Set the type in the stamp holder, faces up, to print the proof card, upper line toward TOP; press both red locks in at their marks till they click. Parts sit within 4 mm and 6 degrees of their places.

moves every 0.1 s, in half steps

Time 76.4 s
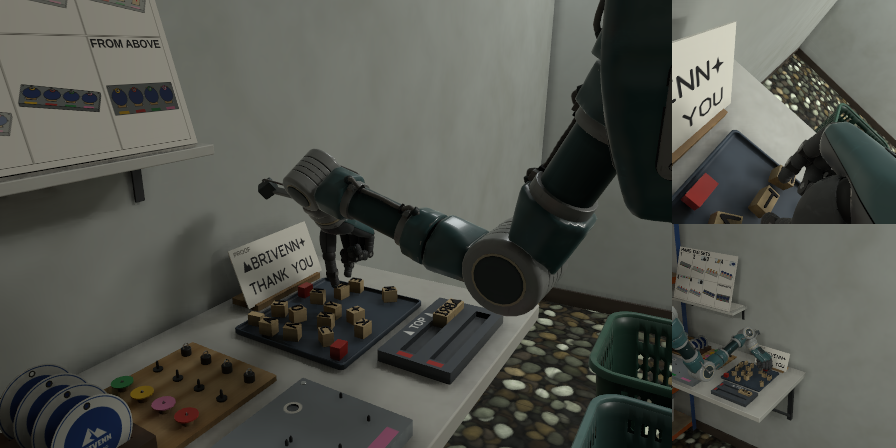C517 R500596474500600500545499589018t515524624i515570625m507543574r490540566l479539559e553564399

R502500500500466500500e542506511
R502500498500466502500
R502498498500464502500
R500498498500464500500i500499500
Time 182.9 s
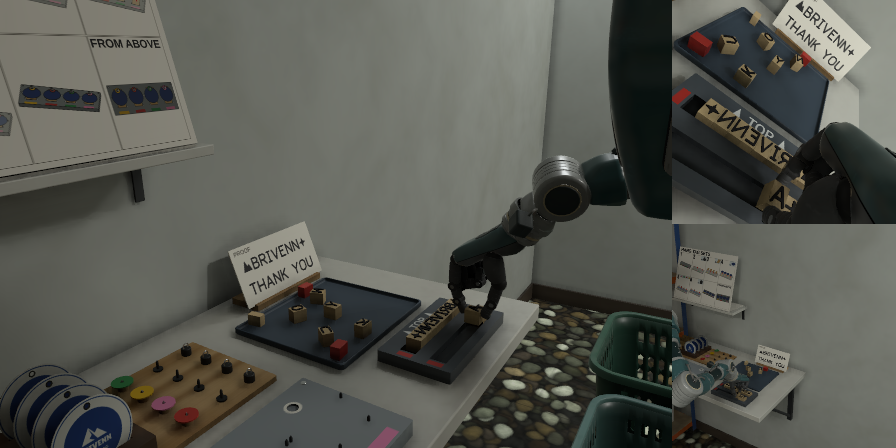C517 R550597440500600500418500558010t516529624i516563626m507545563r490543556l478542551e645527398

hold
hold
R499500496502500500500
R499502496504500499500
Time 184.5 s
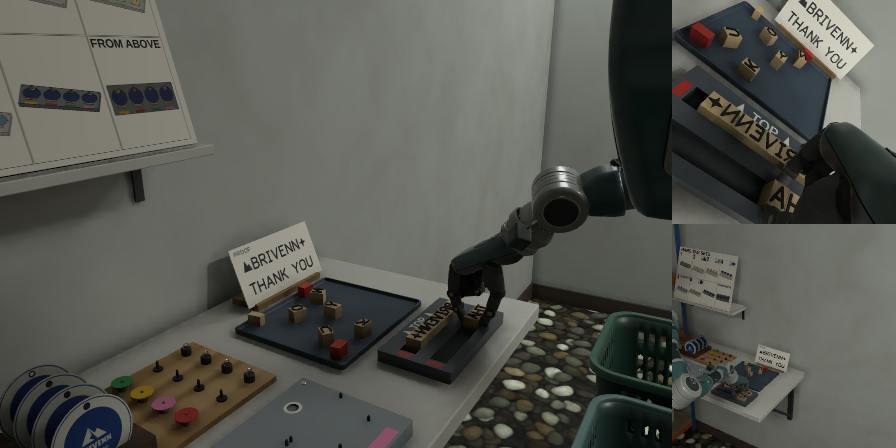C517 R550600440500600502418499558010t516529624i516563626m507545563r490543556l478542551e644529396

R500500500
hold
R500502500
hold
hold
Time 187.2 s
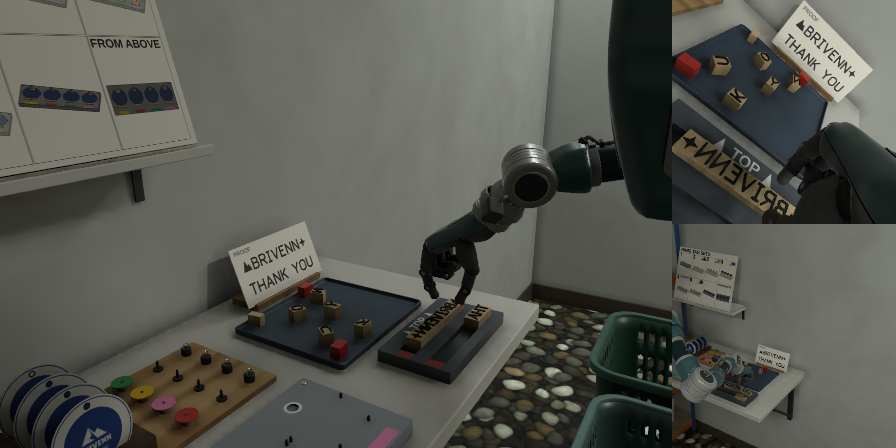C517 R540594445500600502414499552014t515526624i515567625m507543574r490540566l479539559e639526409

R441498524500490500500e454496563
R443498522500490500500
R445500522500490500500t500499500i499501500
R443500524498490500500
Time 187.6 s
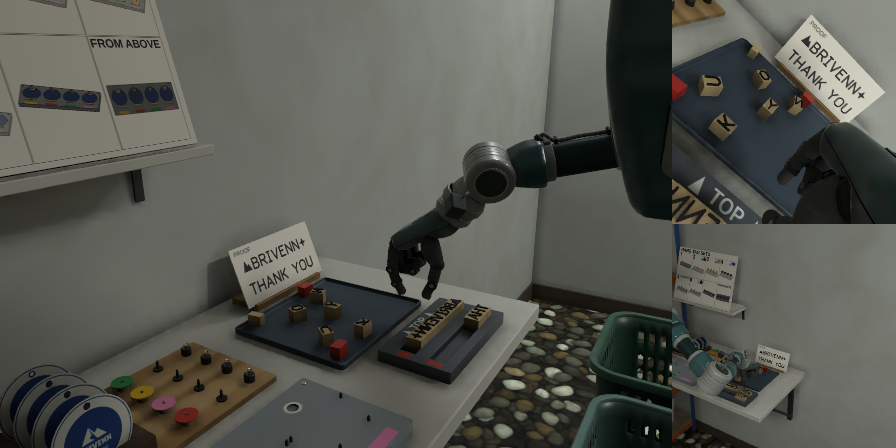C517 R527594451501600501411500545015t515526624i515568625m507543574r490540566l479539559e629526421

R442500526498490502500i500501500
R441500524500490502500
R443498522500490500500
R443496522500490500500
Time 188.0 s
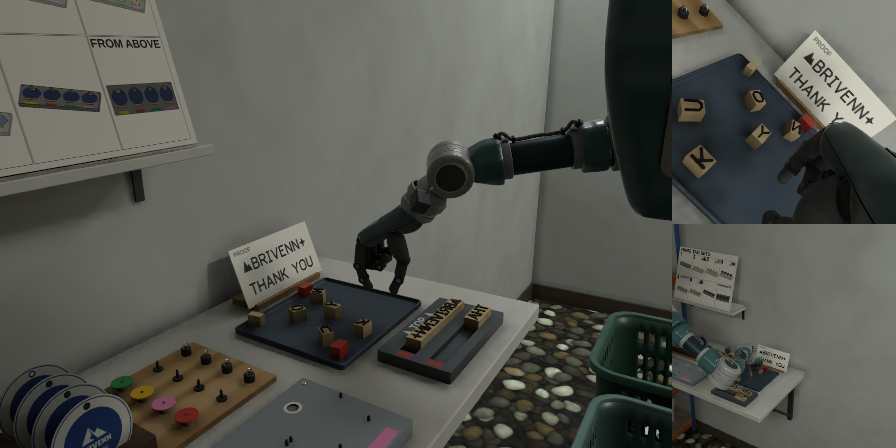C517 R515594457501600501408501538015t515526624i515568625m507543574r490540566l479539559e617528429

R443496524500490502500
R443498524500490502500
R443498524500490500500
R445500522500490500500
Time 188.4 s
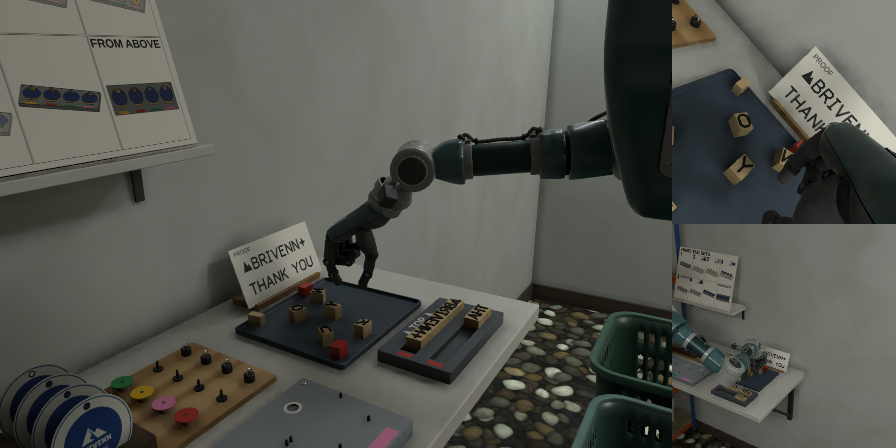C517 R502594463501600500405501531015t515526624i515568625m507543574r490540566l479539559e605534433

R445500522500490502500
R447498523500490502500
R451496523500490500500
R464506516500494500500
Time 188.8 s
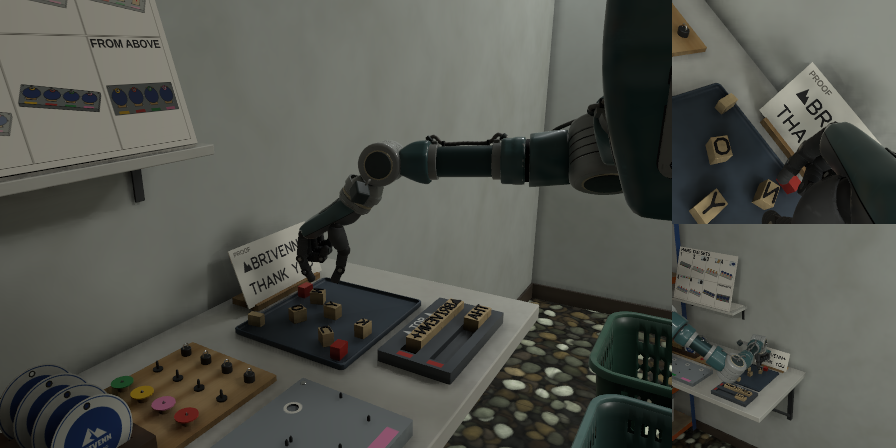C517 R492594468501600500403501524015t515525624i515568625m507543574r490540566l479539559e592538434

R479516508
R492514501
hold
hold
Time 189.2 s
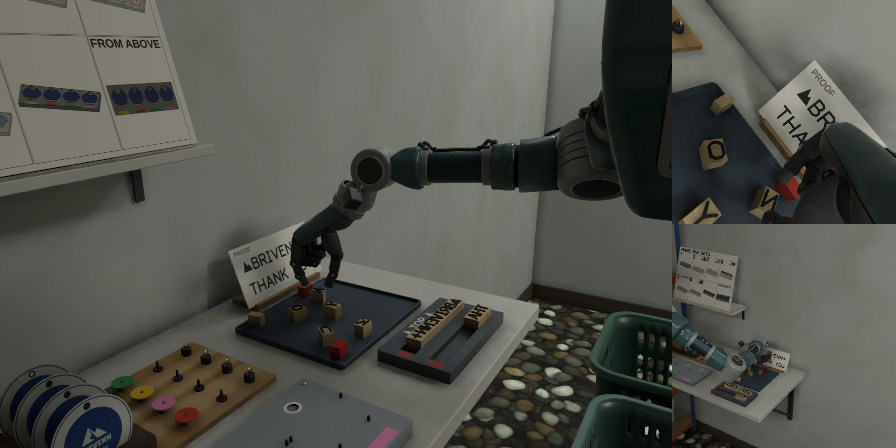C517 R489596469500600500403500524015t515525624i515568625m507543574r490540566l479539559e588540434

R502498498500498500500
hold
hold
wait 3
R503496495
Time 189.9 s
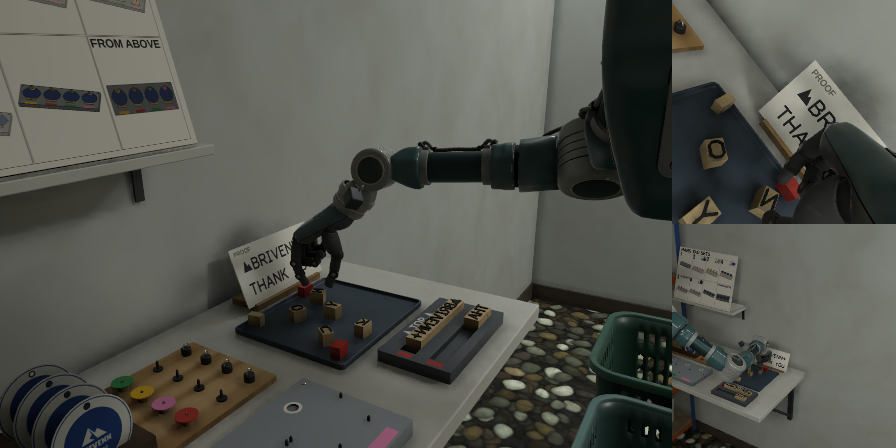C517 R489596469500600499403500523015t515525624i515568625m507543574r490540566l479539559e588539434

hold
hold
hold
R500502498
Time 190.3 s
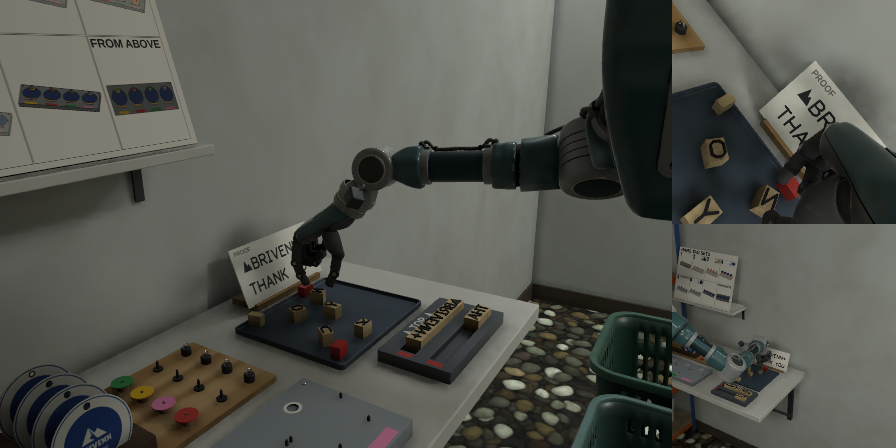C517 R490596469500600500403500523015t515525624i515568625m507543574r490540566l479539559e589539434

R500506498502502500500
R500508498
R500508498
R500508498
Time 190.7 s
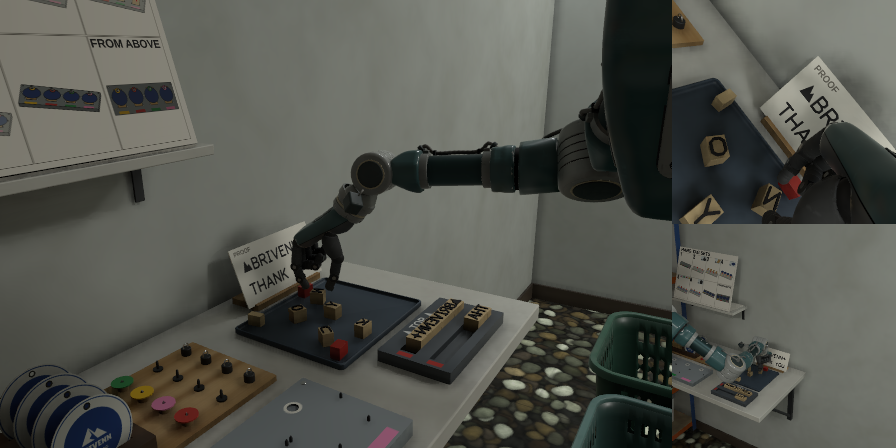C517 R489598469500600500403500524015t515525624i515568625m507543574r490540566l479539559e588540433

R500508498500500502500
R502508498
R502508498
R502506498
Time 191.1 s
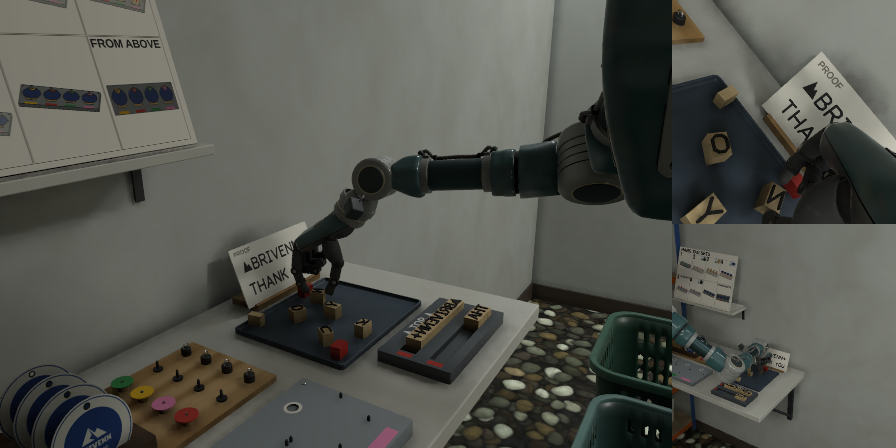C517 R489600469500600500403500524015t515525624i515568625m507543574r490540566l479539559e588541433

R502504498
R502502498
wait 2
Rt500501500i499499500
Rt500504500i500496500
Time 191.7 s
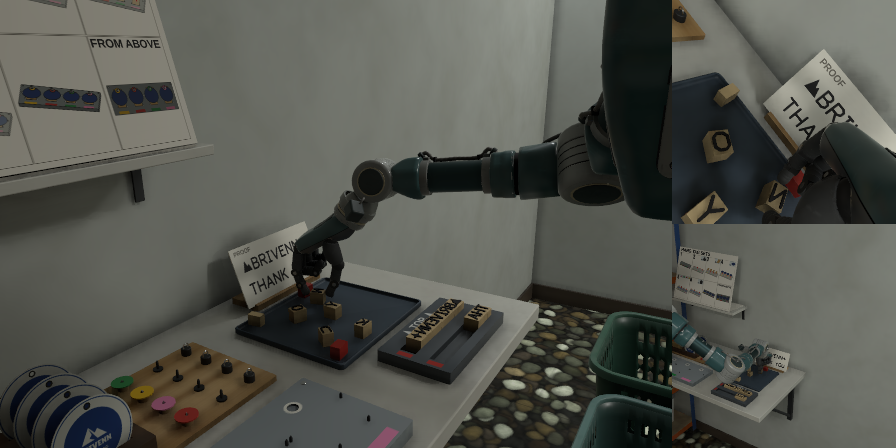C517 R489601470500600500403500524015t515526624i515568625m507543574r490540566l479539559e588541433

Ri500496500
Rt500503500i500495500
Rt500499500i500499500
Rt501503499i501496499m500500499r500500499
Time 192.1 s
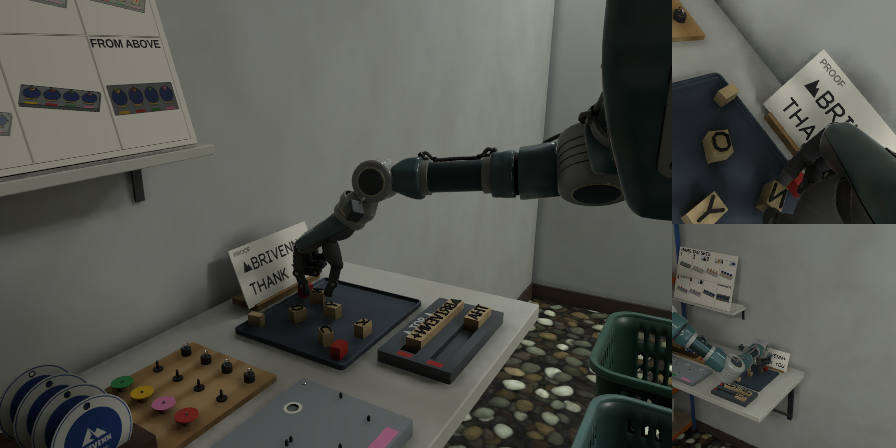C517 R489601469500600500403500524011t515528624i515565626m507543574r490540566l479539559e588541433

Rt501509498i501492498m500500497r500500497l500500497
Rt501510498i501491498l501500497
Rm500500497r500500497
Rt500509498i501490497m500500497r500500497l501501498
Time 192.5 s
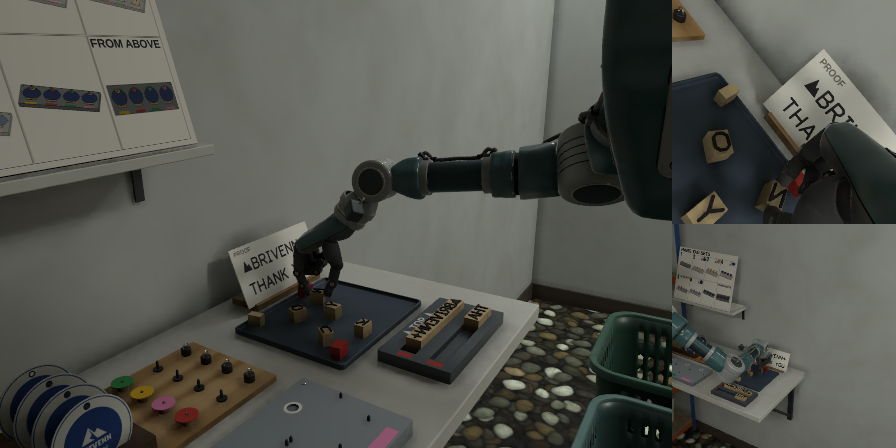C517 R489601470500600500403500524009t515529624i515564625m507543572r490540564l479539557e588541433

Rm500500497r500500497l500500498
Rm500500497r500500497l500500498
Rt501510498m500500497r500500497l500500498
hold
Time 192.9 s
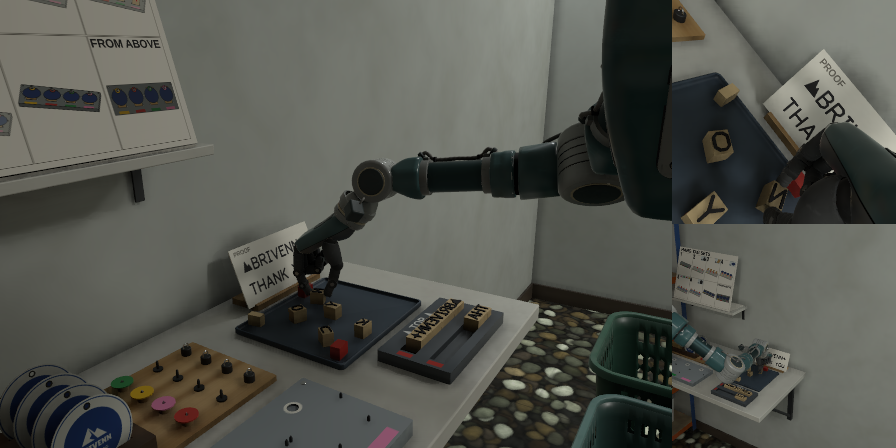C517 R489601470500600500403500524009t515529624i515563625m507544567r491540560l479540554e588541433

R502488498i501491498m500500497r500501497l500501498
R502478498
R501470496
R501470496m500501498r499501499l500501499
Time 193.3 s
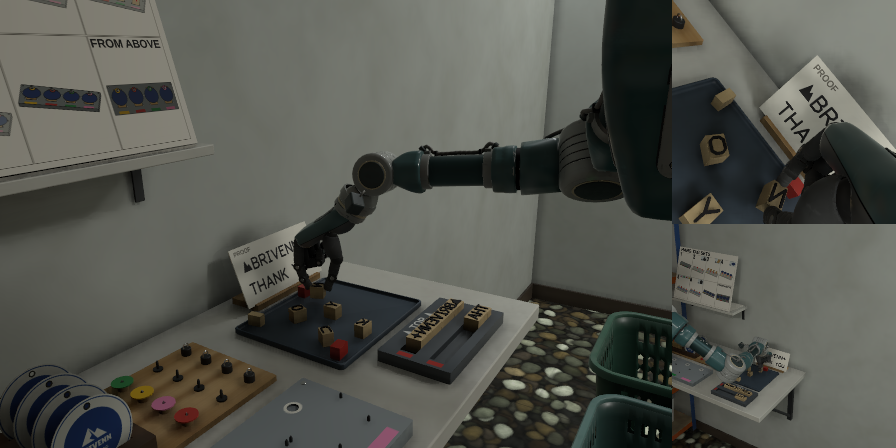C517 R490597469500600500403500524009t515529624i515564626m507544564r491541557l479541552e589540434

R503470493
R510474490500502500500
R527484479500506500500i502490497r500502499
R544494470500508500500
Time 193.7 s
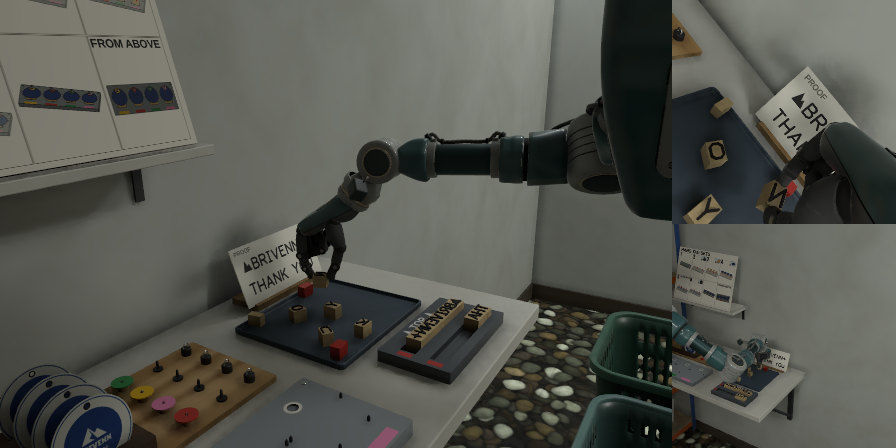C517 R492592467500600500403500526010t515530624i515564626m507545563r490542556l478542551e593537434

R555498466500510500500
R559500467500510500500
R557502468500510500500
R555502468500510500500
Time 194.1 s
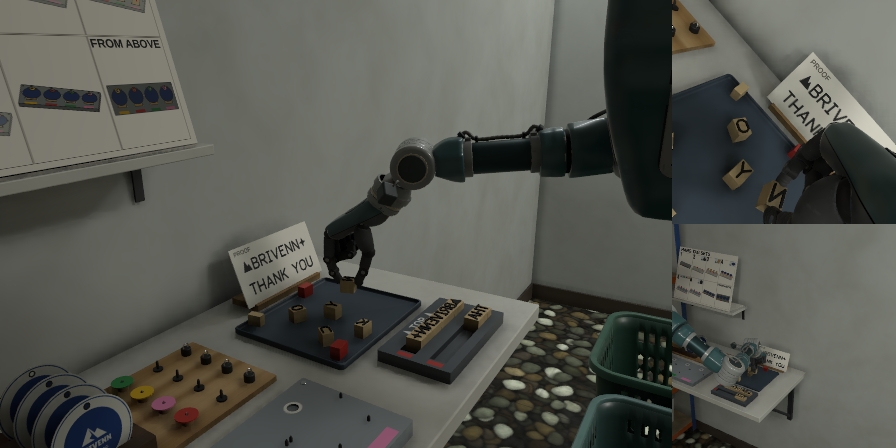C517 R504593461499600501406499533010t515529624i516563625m507545563r490543556l478542551e607532433

R555500468500510500500
R559498467500510498500
R559498465500510498500e554474483
R557500464500510500500
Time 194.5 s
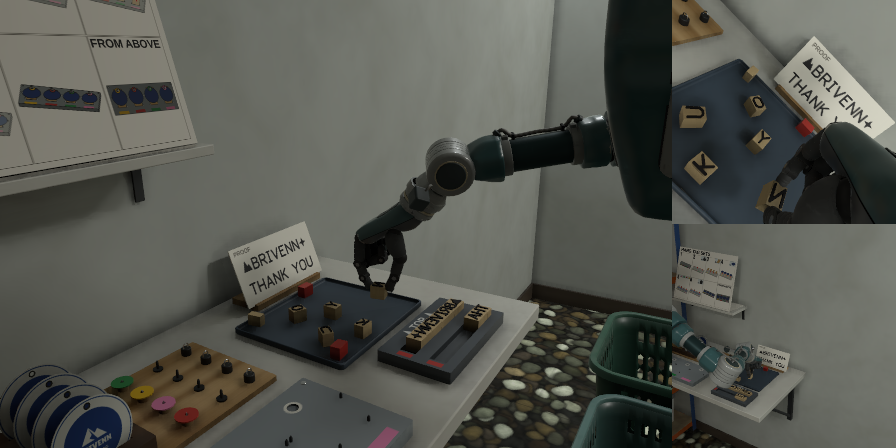C517 R517592454500600501408499540010t515529624i516563625m507545563r490543556l478542551e619526430

R554500462500512500500
R552498463500512500500
R550498463500510500500
R551498465500510498500
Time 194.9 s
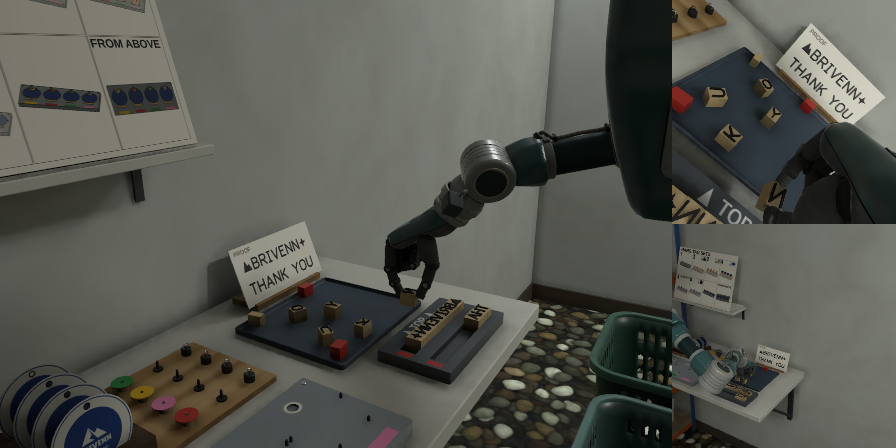C517 R528592447499600501412499548010t515529624i516563625m507545563r490543556l478542551e630525422

R551500467500510498500
R551502469500510500500
R553502466502510500500
R555502466502510500500
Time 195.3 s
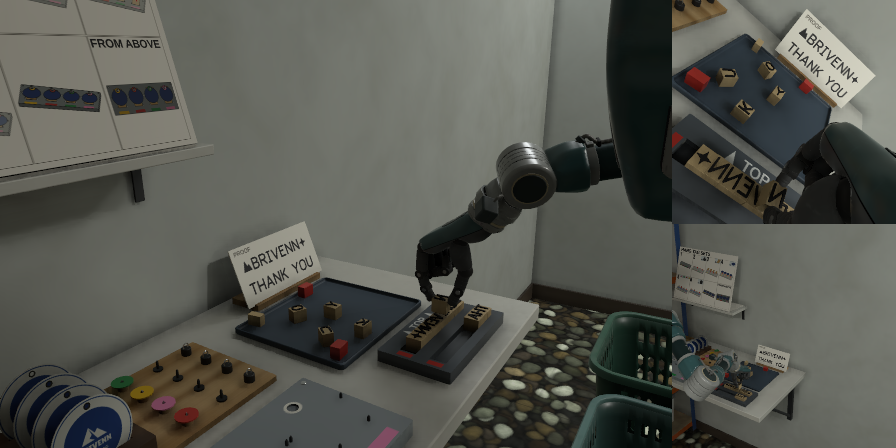C517 R540592440499600501416499554010t515529624i516563625m507545563r490543556l478542551e640526409

R546506470500508498500
R532514476500506498500
R516520487
R505524493
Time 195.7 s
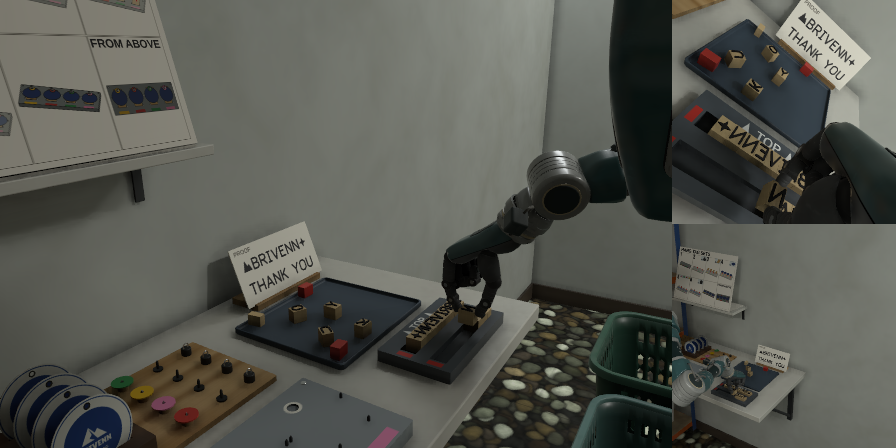C517 R547595435500600501419499558010t515529624i516563625m507545563r490543556l478542551e645526399

R500516498
hold
R498500498
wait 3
R498500498
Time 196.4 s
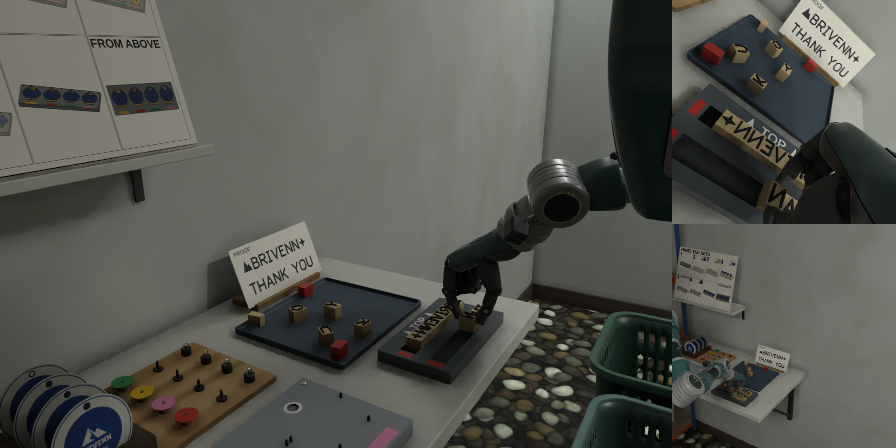C517 R548597435500600501419499558010t515529624i516563625m507545563r490543556l478542551e644527399

R496500501
hold
hold
hold
R500500498500500502500
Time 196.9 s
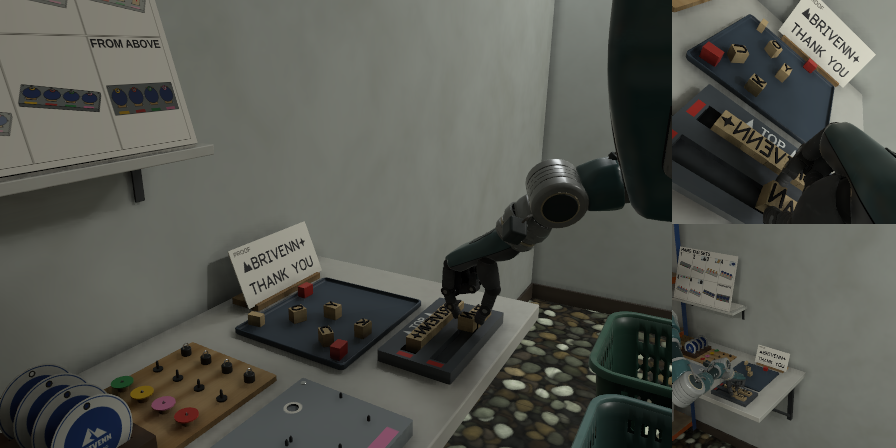C517 R547597435500600501419499558010t515529624i516563625m507545563r490543556l478542551e644527399

R502502500503502504500
R504502501503502504500
R504504499
R502506498
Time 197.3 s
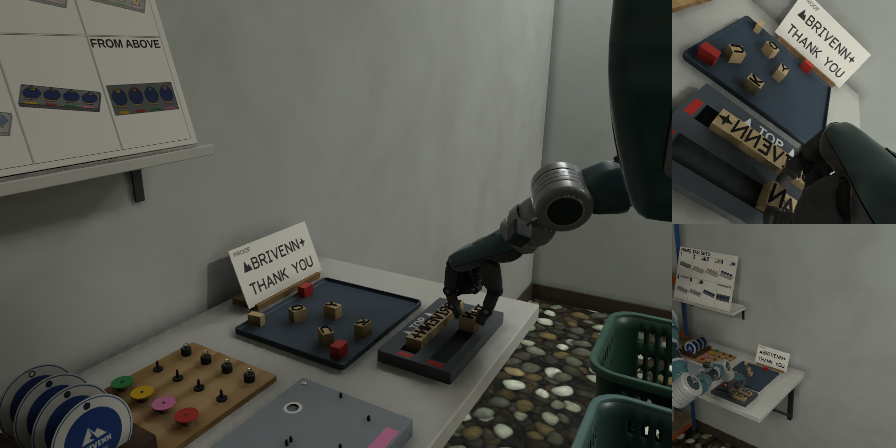C517 R548598436498600503419497559010t515529624i516563625m507545563r490543556l478542551e645528397

R500506498
R498506498
Rt502510497i501491497
R500504500
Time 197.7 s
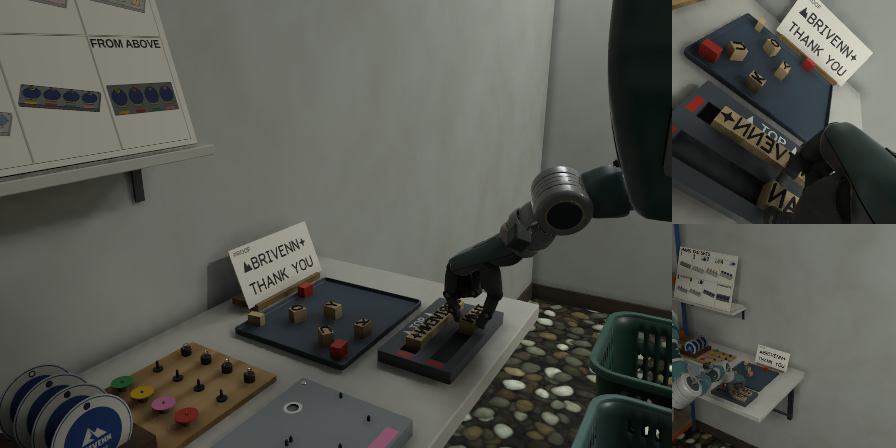C517 R548599436498600502419497559010t515529624i516564625m507545563r490543556l478542551e645528397

hold
R500502500
R500502502
hold
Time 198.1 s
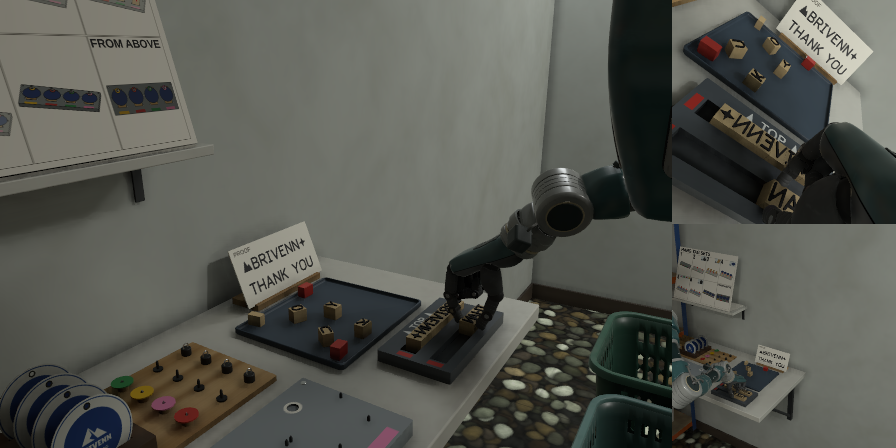C517 R548600436498600502419497559010t516530624i515564625m507545563r490543556l478542551e645528397

hold
Rt501508498i501493498
Rt500503499i500497499
Rt500499500i500501500
Rt500499500i500501500
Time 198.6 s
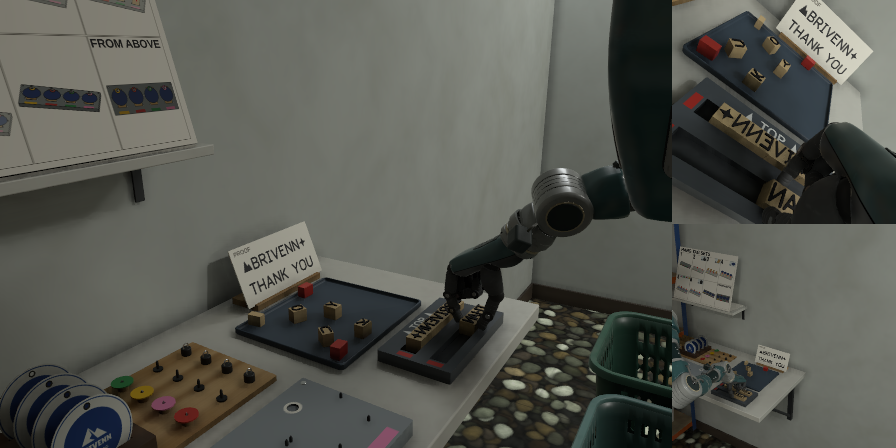C517 R548600436498600502419497559011t516529624i515565625m507545563r490543556l478542551e645528397

Rt500498500i500502500
Rt500499500i500501500
hold
Rm500499504r500499502l500499502
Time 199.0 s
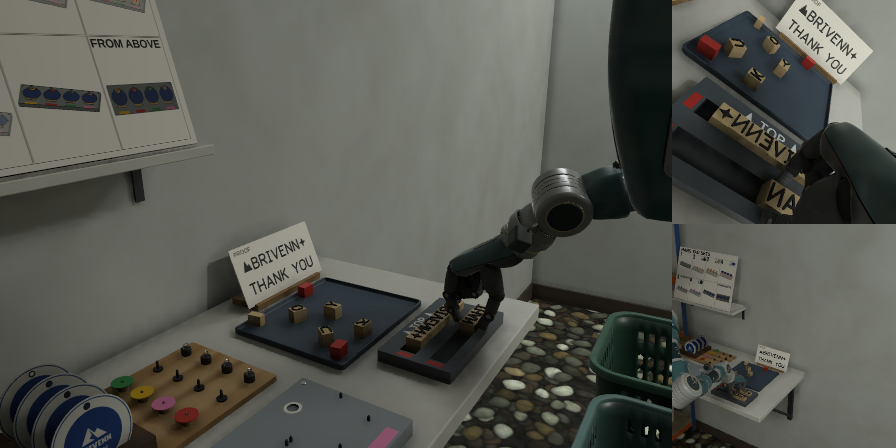C517 R548600436498600502419497559013t516527624i515566625m507545563r490543556l478542551e645528397

Rt500499500i500501500m500499506r500498506l500498505
Rm500500506r500499504l500499504
R498490498t499499500m500498504r500497504
R498480498m499499504r500498504l500500502
